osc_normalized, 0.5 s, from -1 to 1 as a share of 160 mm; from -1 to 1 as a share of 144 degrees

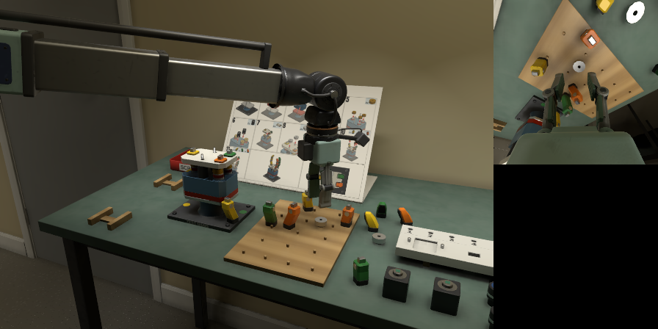R 614 -591 78, 0 1 -100, -69 -72 -1, 41. Base. Camera -176 -850 456, 82 45 -35, 47 -88 -2

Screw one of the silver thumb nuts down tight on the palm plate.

[0.001, -0.021, -0.085, -0.001, 0.000, 0.002, 0.15, 0.000, 0.000, 0.000]
